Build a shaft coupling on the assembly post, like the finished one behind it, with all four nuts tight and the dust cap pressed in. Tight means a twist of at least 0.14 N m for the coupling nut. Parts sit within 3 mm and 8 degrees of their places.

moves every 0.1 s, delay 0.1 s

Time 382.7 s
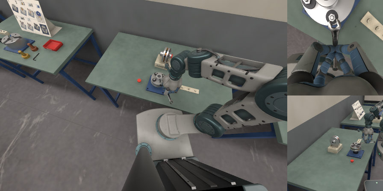C565 R539639323500600500587500450007t500487657i514500657m500513658r488500658e578542271

R511484509500494500500
R523486519500488500500
R533494528500484500500
R539502532500483499500
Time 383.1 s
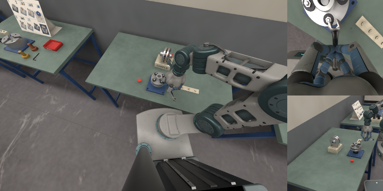C565 R546633328499600500592501461007t500487657i514500657m500513658r488500658e579542270

R541508533500483499500
R541511533500483499500
R541513533500483500500
R540514533501483500500
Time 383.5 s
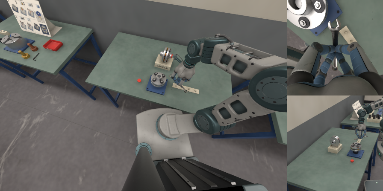C565 R561636340500600499598500482007t500487657i514500657m500513658r488500658e578542277

R541514533501482499500
R541514533501482499500
R540514534501483499500
R540514533501483500500e512514532
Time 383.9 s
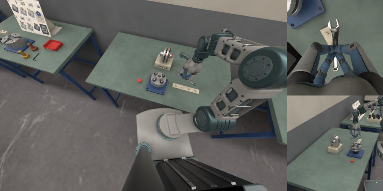C565 R578642354499600499600501508007t500487657i514500657m500513658r488500658e579544290

R540514533501483500500e514516532
R541514533501483499500e515518533
R540515534501482499500
R540515533501482499500
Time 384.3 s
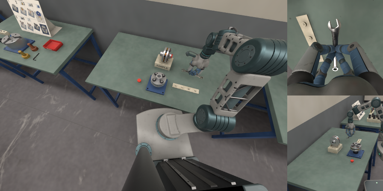C565 R598648370499600499593501535007t500487657i514500657m500513658r488500658e587553308

R541515533501483499500
R540516533501483499500
R538517532501483500500
R535518529501485500500
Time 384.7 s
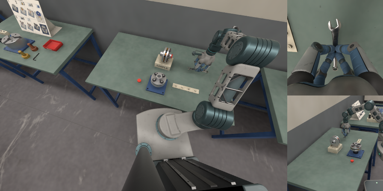C565 R613654382500600499583501555007t500487657i514500657m500513658r488500658e593560319

R526517522500490499500
R516515515501495499500
R507508508501498499500
hold
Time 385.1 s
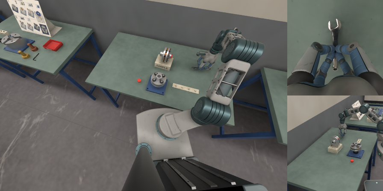C565 R625661391499600499573501568007t500487657i514500657m500513658r488500658e599570330

R499500501
hold
hold
hold
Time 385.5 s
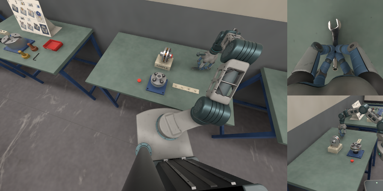C565 R625661392500600500573500568007t500487657i514500657m500513658r488500658e599570330

R500503500
R500506500
R500507500
R500506500
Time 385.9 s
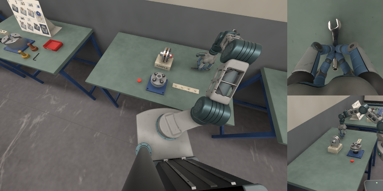C565 R625664392500600500573500568007t500487657i514500657m500513658r488500658e599571330

hold
hold
hold
Rt500526481i461500468m500461467r538500467
Rt500514490i477500484m500477483r522500483
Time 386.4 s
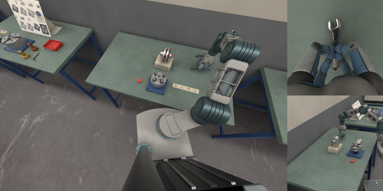C565 R625664392500600500573500568007t500487657i514500657m500513658r488500657e599571331

Rt500498499i498500498m500499497r500500497
Rt500492501i507500500m500507500r492500500
R500500500t500491502i508500501m500508501r491500501
Rt500492502i508500501m500509501r490500502
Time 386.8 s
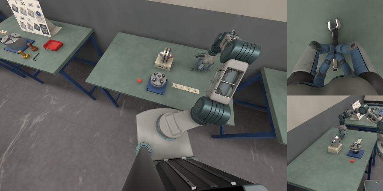C565 R625664392500600500573500568018t500481657i518500657m500518657r483500656e599571331

Rt500497501i503500501m500504501r496500501
Rt500501500m500501500
Ri499500500m500499500r501500500
hold
Rr501500500
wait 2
R499490500e500500497
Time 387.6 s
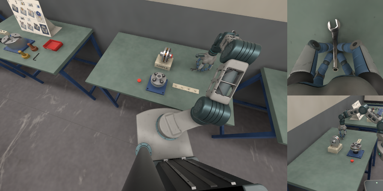C565 R625664392500600500573500568022t500480658i521500657m500521657r479500657e599571331

R499482500
R500485499
hold
hold
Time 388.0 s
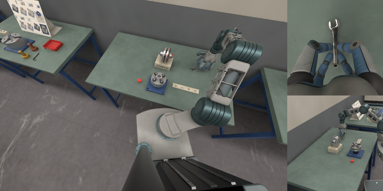C565 R625659392500600500573500568022t500480658i521500657m500521657r479500657e599570329

hold
Rt500499500r499500500
Rt500489504i514500505m500510504r486500505
Rt500466507i546500507m500534507r454500507
Rt500445504i584500493m500558504r416500493
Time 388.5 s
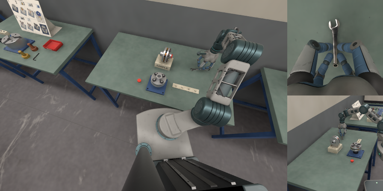C565 R625659392500600500573500568033t500474660i527500660m500525659r473500660e599570329

Rt500443497i584500480m500562497r416500480
Rt500459493i557500479m500545493r443500478
Rt500479494i526500485r473500484
Ri514500490r487500490
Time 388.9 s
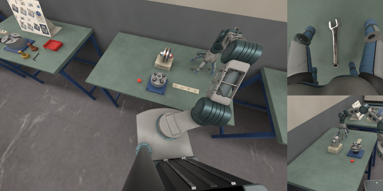C565 R625659392500600500573500568158t500411659i613500647m500588660r387500647e599570329

Ri509500492r492500494
R500498500t500505500m500495500r494500495
R499487500500501500500t500512500m500488500
R498474500
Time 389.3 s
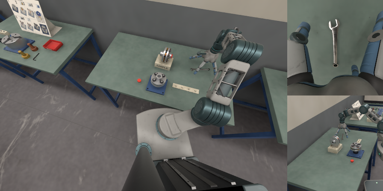C565 R625659392500600500573500568160t500408658i623500639m500592658r378500640e599570329

R495460498500502500500t500510499m500490499
R490451497500504500500t500511499m500490499
R482448496500504500500t500511500m500489500
R474450495499504500500t500512500m500488500
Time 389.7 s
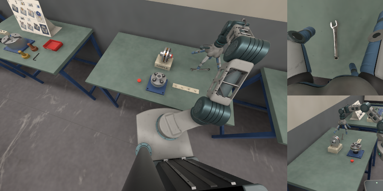C565 R623644391500600501576500565136t500423657i624500638m500578658r376500638e596564325

R465457492499504500500t500513500m500488500
R458464490499504500500t500512500m500488500e480483481
R452473488499503501500t500512500m500488500
R448481488499503501500t500512500m500488500
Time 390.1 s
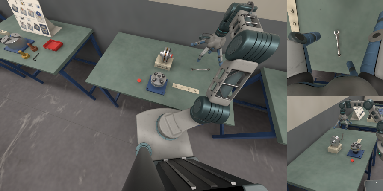C565 R609625388501600501580499561107t500439657i624500638m500565658r376500638e588555319

R445489488500504501500t500512500m500488500
R443494487500504500500t500512492m500488500
R444496486499503500500t500512482m500488491
R444496487499503501500t500514472m500488482
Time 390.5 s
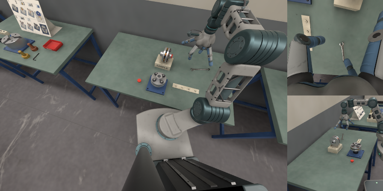C565 R587619383501600501583499556078t500454656i624500638m500551658r376500638e580549311

R444497487499504501500t500511478m500487473
R444497487500504501500t500510487m500488477
R444497487500503501500t500503496m500489485
R444496487499503501500t500502499m500497497
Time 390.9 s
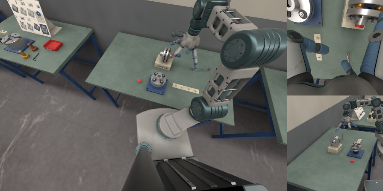C565 R563618377500600501586499551046t500469628i624500638m500535634r376500638e573545306

R444496487499503500500t500504498i499500501m500497498r501500501e487501500
R444496487499504500500t500503500i500500499m500497499r500500499
R445496486500504501500t500504497i499500501m500491493r501500501
R444497488500503501500t500500501i501500499m500498498r499500499
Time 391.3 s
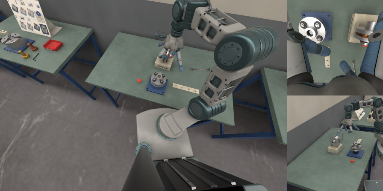C565 R536616371501600500589499546035t500474627i623500639m500528628r377500639e565545306

R444501488500503501500m500499500
R445506487500504500500m500502502
R448515487500504500500
R451524489500503501500
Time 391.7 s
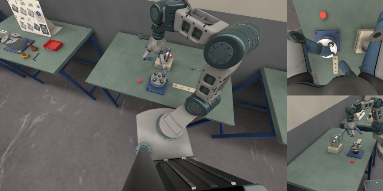C565 R515617366501600500591499541033t500474628i624500638m500526627r376500638e559545309

R459534491500503501500
R467543492500504501500
R475550494500504501500e479515511
R482553496500503501500e481516511
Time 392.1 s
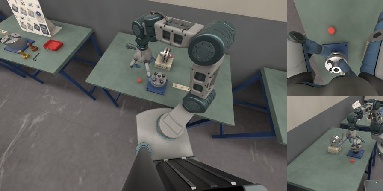C565 R497630362501600500593499536034t500474628i624500638m500526627r376500638e548548314

R489554497500503501500
R493552499500503501500
R497542500
R500530500
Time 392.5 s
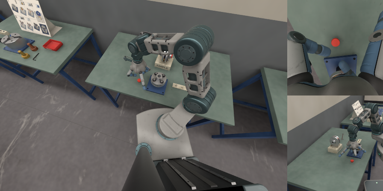C565 R491653360501600499595499531034t500474628i624500638m500526627r376500638e540554320

R502516501
R501505501
R501500500
hold
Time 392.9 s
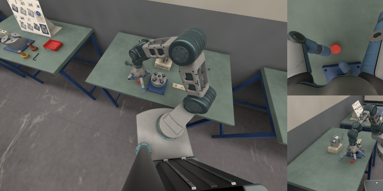C565 R491661361500600500595500531034t500474628i624500638m500526627r376500638e537556322

R500501500
R500508501
R500516501
R500519501
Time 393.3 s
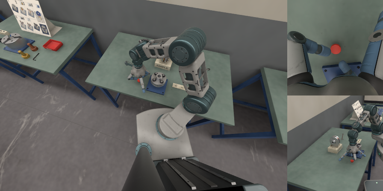C565 R491663361500600500595500531034t500474628i624500638m500526627r376500638e536558323

R500516501
R500510501
hold
hold
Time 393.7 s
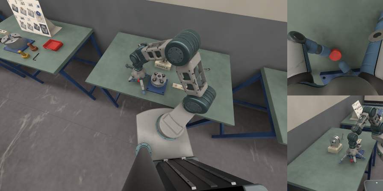C565 R491669361500600500595500531034t500474628i624500638m500526627r376500638e535559324

hold
Rt500511500m500489501
Rt500502499i499500501m500498499r501500501
Rt500504499i499500500m500497500r501500500
Rt500501499m500499499
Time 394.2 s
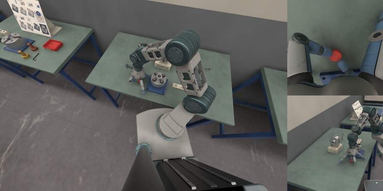C565 R491669361500600500595500531023t500479628i624500638m500521628r376500638e535559324

Rt500504499i498500502m500495498r502500502
Rt500504500i500500499m500496500r499500499
Rt500501500m500499500
Rt500502498i499500501m500497497r502500502
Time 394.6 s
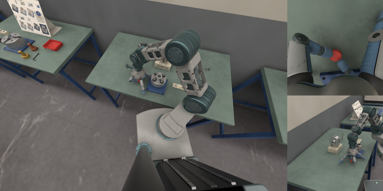C565 R491669361500600500595500531022t500480628i623500639m500521628r377500639e535559324

Rt500503496i495500504m500494494r506500505
Rt500504496i493500506m500493494r507500506
Ri493500506m500493495r507500506
Ri493500505r507500505
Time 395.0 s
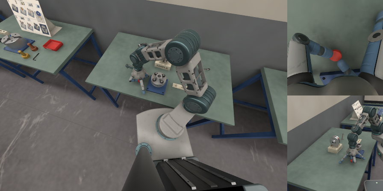C565 R491669361500600500595500531022t500480627i620500642m500521627r381500642e535559324

Ri493500505r507500505
Ri493500505r507500505
Ri493500505r507500505
R500498500
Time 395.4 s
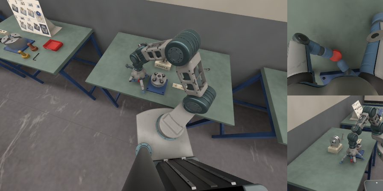C565 R491668361500600500595500531022t500480627i615500646m500521627r386500646e535559324

R500493500i493500505r507500505
R501482499i493500505r507500505
R503468499i493500504r505500503
R509459498i496500502r501500501
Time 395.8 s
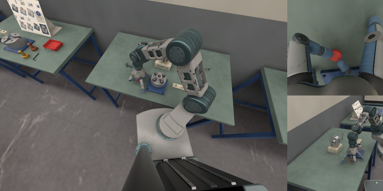C565 R491665361500600500595500531022t500480627i608500651m500521627r392500651e536558323

R516456496
R525458494i497500502r500500499
R533463491i496500502r498500499
R539469490
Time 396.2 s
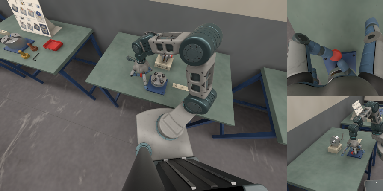C565 R498647359499600500595500531022t500480627i604500653m500521627r394500652e546550316

R543475489t500504497i499500500r503500501
R545480488i498500501r501500500
R545485488
R538491490i497500501r504500502
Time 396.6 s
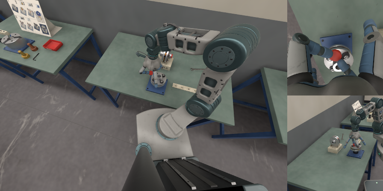C565 R517635354499600500595500531022t500480627i600500655m500521627r395500652e563544301

R528498493r506500503
R516502496
Rr505500502
R501501500
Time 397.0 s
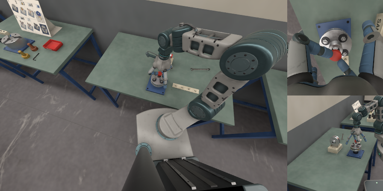C565 R528634351500600500595500531022t500480627i598500656m500521627r399500654e567543297

hold
R500500500
R500501500
R500503501
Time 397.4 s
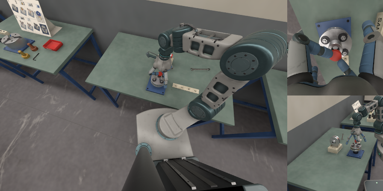C565 R528634351500600500595500531022t500480627i598500656m500521627r402500655e567543297

R500506501
R500507500
R500507499
R500506500
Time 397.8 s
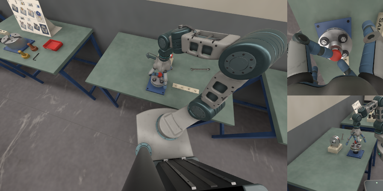C565 R528637351500600500595500531022t500480627i598500656m500521627r402500655e567543298

R500506500
R500506500
R500506500
R500505500
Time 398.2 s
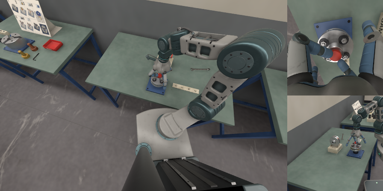C565 R528639352500600500595500531022t500480627i598500656m500521627r402500655e566543299

R500507500
R500509500
R501509500
hold
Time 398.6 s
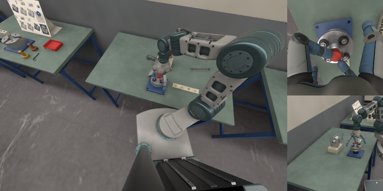C565 R528640352500600500595500531022t500480626i598500656m500521626r402500655e566544299

R501508500
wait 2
R501505500t500506497i501500500m500490495r499500500
R501503500t500508495m500488492
R501500500m500487492r500500501
R501498500i499500500
R500497500m500487490r502500500
